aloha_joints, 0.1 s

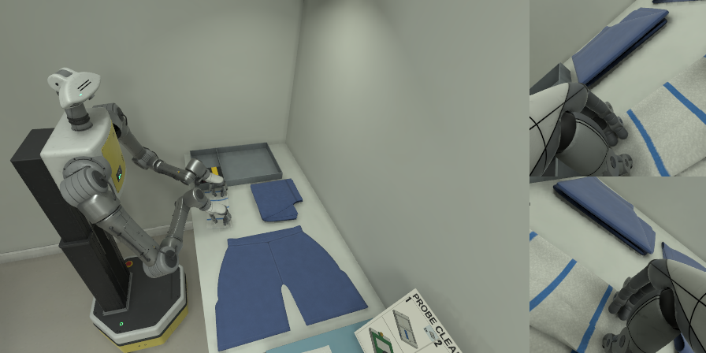R joints 26 22 -69 105 -6 -85 80, 517 -25 17, 2 0 -100, 100 -5 2, 26, tips 15 30 134, 25 73 136, 7 73 135, -11 73 132. L joints 7 25 -40 111 -3 -71 46, 534 171 17, 2 0 -100, -100 5 -2, 19, tips 16 -34 134, 25 -69 135, 6 -70 136, -11 -70 131. Torso joints 827. Base. Camera 439 -1007 1159, 23 73 -65, 97 -24 6
[0.128, 0.438, -0.693, 1.937, -0.052, -1.245, 0.800, 0.19, 0.016, -0.034, 0.134, 0.025, -0.069, 0.135, 0.006, -0.070, 0.136, -0.011, -0.070, 0.131, 0.458, 0.381, -1.198, 1.834, -0.104, -1.486, 1.404, 0.25, 0.015, 0.030, 0.134, 0.025, 0.073, 0.136, 0.007, 0.073, 0.135, -0.011, 0.073, 0.132, 0.827, 0.000, 0.000, 0.000]

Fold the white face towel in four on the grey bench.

[0.116, 0.438, -0.696, 1.941, -0.062, -1.238, 0.803, 0.42, 0.013, -0.017, 0.134, 0.025, -0.079, 0.135, 0.006, -0.080, 0.136, -0.011, -0.080, 0.131, 0.450, 0.379, -1.207, 1.830, -0.122, -1.483, 1.412, 0.49, 0.012, 0.013, 0.134, 0.025, 0.083, 0.136, 0.007, 0.083, 0.135, -0.011, 0.083, 0.132, 0.827, 0.000, 0.000, 0.000]
